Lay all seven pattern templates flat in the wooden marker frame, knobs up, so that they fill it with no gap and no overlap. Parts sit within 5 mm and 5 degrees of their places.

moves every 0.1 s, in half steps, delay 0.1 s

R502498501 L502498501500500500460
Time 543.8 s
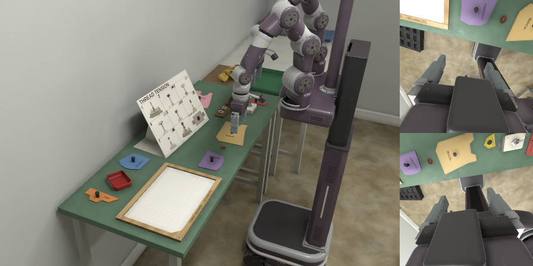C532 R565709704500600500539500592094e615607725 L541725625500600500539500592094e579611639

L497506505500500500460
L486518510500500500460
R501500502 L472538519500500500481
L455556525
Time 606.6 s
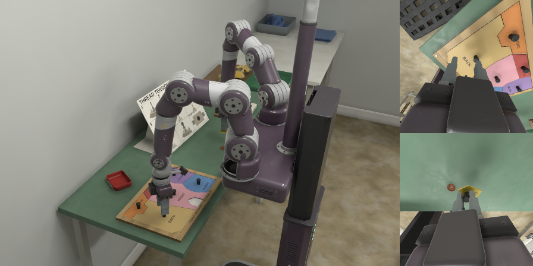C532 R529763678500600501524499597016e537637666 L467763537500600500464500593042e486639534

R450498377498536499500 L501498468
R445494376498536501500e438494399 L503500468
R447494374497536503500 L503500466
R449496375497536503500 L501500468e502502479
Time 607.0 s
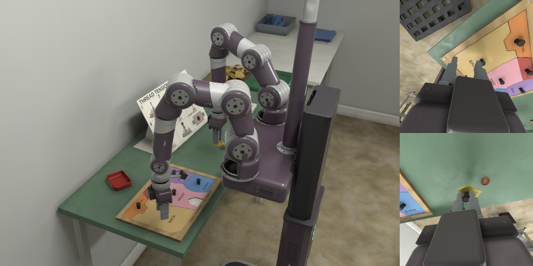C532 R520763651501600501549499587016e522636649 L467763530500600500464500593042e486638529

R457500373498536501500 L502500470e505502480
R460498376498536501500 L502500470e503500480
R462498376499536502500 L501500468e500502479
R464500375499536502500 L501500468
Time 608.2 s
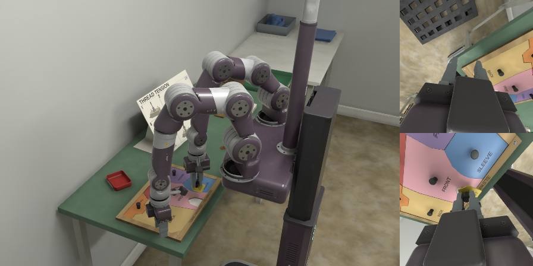C532 R497766574501600501596499528016e515642583 L468764509500600500463500593042e487639515

R494534485 L505498474
R499526496 L504498484
R502516499 L502498493
R500508500501500502500
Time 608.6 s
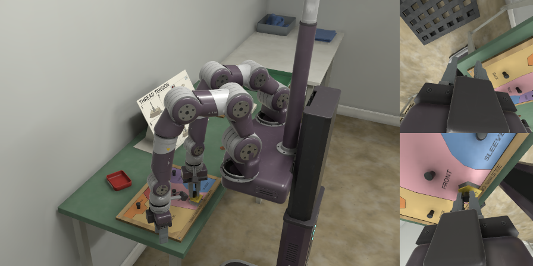C532 R495773569501600500597500524016e513648579 L468764504500600500463500593042e487640511

R500506500
R502504499
R502504499
R502504501
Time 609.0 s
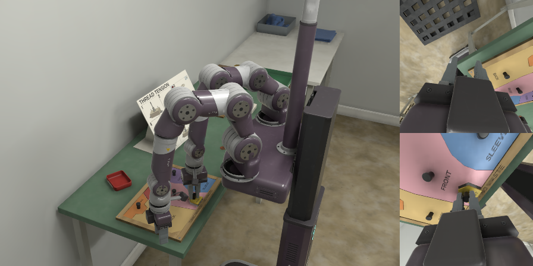C532 R495774568500600500597500524016e512650578 L468764503500600500463500593042e487640511

hold
hold
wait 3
R503500503 L503496503
hold
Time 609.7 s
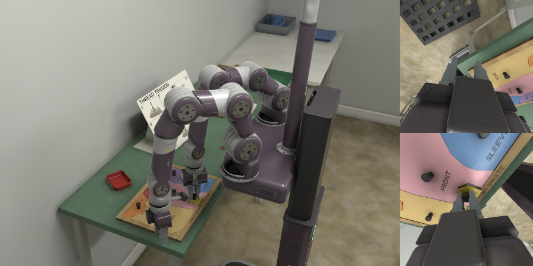C532 R495775568500600500597500524016e512651578 L468764503500600500463500593042e487640511

L503498503
hold
hold
R501498502
R499500502
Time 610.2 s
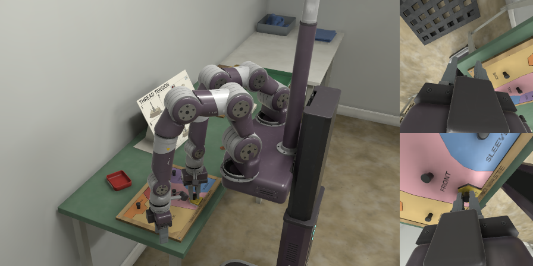C532 R495775569500600500597500524016e512651579 L469764504500600500463500593042e487640511

hold
R501502502
R502504501
R502506501
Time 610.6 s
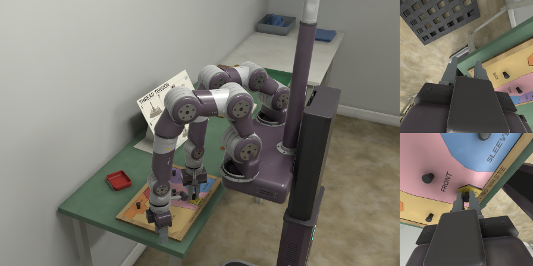C532 R495776569500600500597500524016e512651579 L469764504500600500463500593042e487640511

R502506501
R501506502
R500506500
R500504500
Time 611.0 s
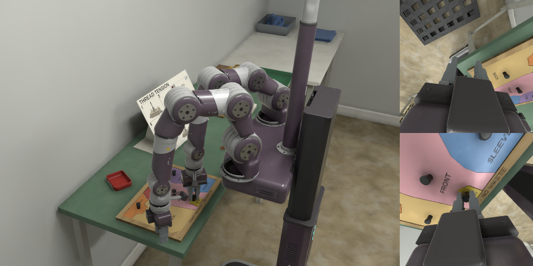C532 R495777569500600500597500524016e511653579 L469764504500600500463500593042e487640511

hold
R502502501500500500526
hold
hold
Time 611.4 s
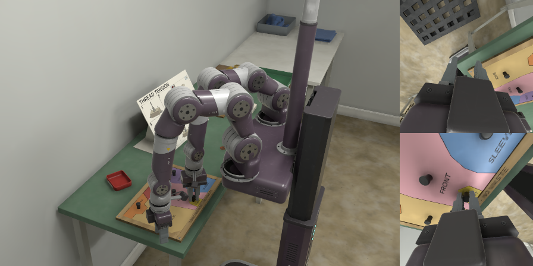C532 R495778569500600500597500524018e511653578 L469764504500600500463500593042e487640511

hold
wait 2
R502498499
hold
hold
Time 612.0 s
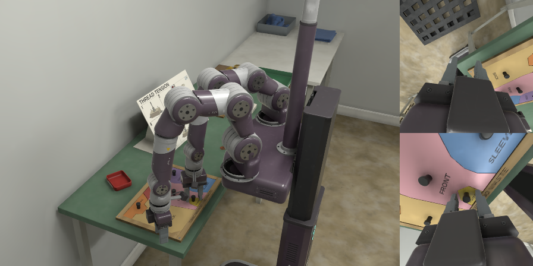C532 R495778569500600500597500524042e511654578 L469764504500600500463500593042e487640511

hold
R502482501
R505462503
R506440505
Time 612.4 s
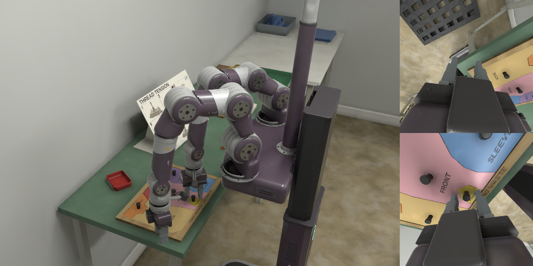C532 R495776569500600500597500524042e511652578 L469764504500600500463500593042e487640511

R506426513
R508430529
R514442550
R522450575
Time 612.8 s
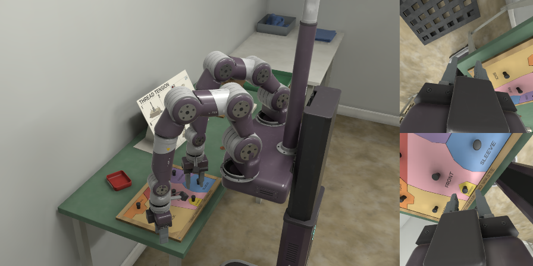C532 R496762573499600500597501524042e516640583 L469764504500600500463500593042e487640511

R527454592
R526462590
R525470578
R519478559
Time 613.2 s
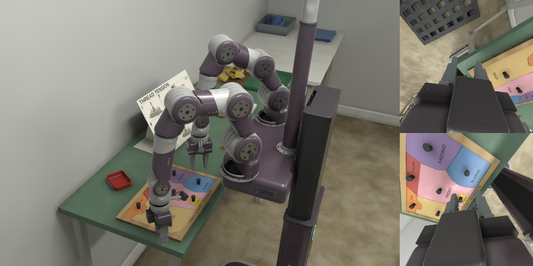C532 R500753591499600499597501524042e520630596 L469764504500600500463500593042e487640511

R514486540
R508492521
hold
hold
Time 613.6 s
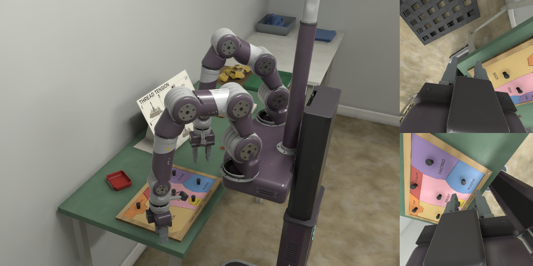C532 R502750598500600500597500524042e522626602 L469764504500600500463500593042e487640511

hold
hold
hold
hold
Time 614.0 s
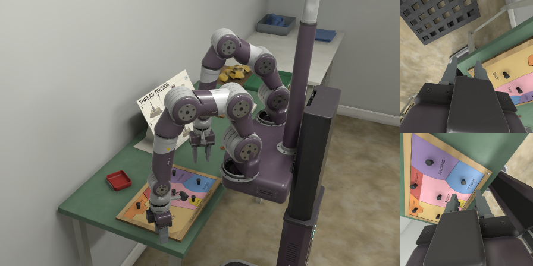C532 R502750598500600500597500524042e522626602 L469764504500600500463500593042e487640511

hold
hold
hold
hold
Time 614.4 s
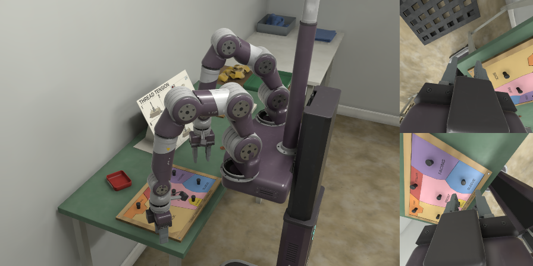C532 R502750598500600500597500524042e522626602 L469764504500600500463500593042e487640511

hold
hold
hold
hold
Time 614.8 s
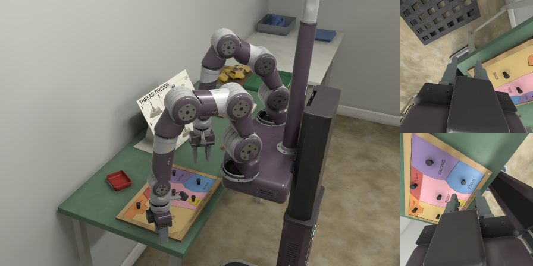C532 R502750598500600500597500524042e522626602 L469764504500600500463500593042e487640511

done
